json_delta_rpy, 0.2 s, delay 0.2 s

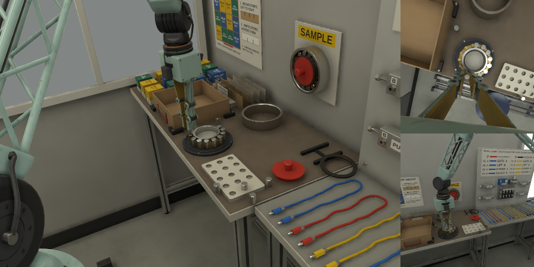R 533 573 95, 0 -1 -100, 18 -98 1, 16. Camera 197 -421 646, 30 81 -50, 91 -40 -11

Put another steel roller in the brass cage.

{"arm": {"grip": 0.05}}
